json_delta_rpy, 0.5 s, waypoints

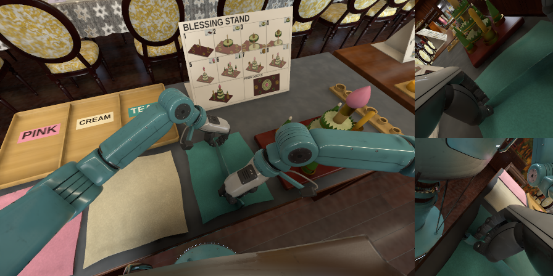R 291 -109 18, 0 0 -100, -15 99 0, 0, tips 17 41 122, 26 55 125, 4 58 124. L 468 -84 18, 0 0 -100, -18 98 0, 0, tips 14 -39 123, 17 -55 125, 4 -52 125. Base. Head -8 55. Camera 157 -10 507, 57 -8 -82, -14 -99 0

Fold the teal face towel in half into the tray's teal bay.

{"right": {"position": {"x": 0.6, "y": 0.2, "z": 45.1}, "rotation": {"roll": 0.0, "pitch": 0.6, "yaw": 0.5}, "thumb": {"thumb_x": 1.3, "thumb_y": 23.3, "thumb_z": -10.1}, "index": {"index_x": -6.0, "index_y": -17.7, "index_z": -7.8}, "middle": {"middle_x": 0.0, "middle_y": -7.0, "middle_z": -2.0}}, "left": {"position": {"x": 4.0, "y": 4.5, "z": 44.0}, "rotation": {"roll": 0.7, "pitch": -0.2, "yaw": 0.2}, "thumb": {"thumb_x": 4.3, "thumb_y": -25.2, "thumb_z": -10.6}, "index": {"index_x": 2.9, "index_y": 18.8, "index_z": -7.1}, "middle": {"middle_x": 0.0, "middle_y": 9.0, "middle_z": -4.9}}, "base": {"forward": -0.1, "left": 0.0, "turn_left": 0.0}}
